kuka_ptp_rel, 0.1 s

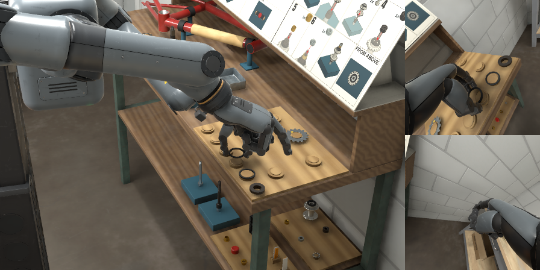R joints 64 147 -75 140 -96 36 -134, 378 -389 363, 9 -3 -100, 94 -34 9, 0, tips 35 77 95, 30 110 121, 6 40 65, -13 38 60. L joints 23 41 -68 107 2 -58 67, 480 55 50, -1 0 -100, -97 26 0, 38, tips 16 -15 124, 26 -70 125, 6 -69 125, -13 -41 60. Torso joints 795. Base. Camera 53 -1368 1094, 19 81 -56, 97 -22 0

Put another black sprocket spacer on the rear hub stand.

R: PTP_REL {A1 -0.01, A2 0.05, A3 -0.05, A4 0.03, A5 -0.03, A6 -0.06, A7 -0.01}
L: PTP_REL {A1 -0.18, A2 1.65, A3 0.75, A4 1.97, A5 0.92, A6 -0.42, A7 -0.49}
L: GRIP(22.4)
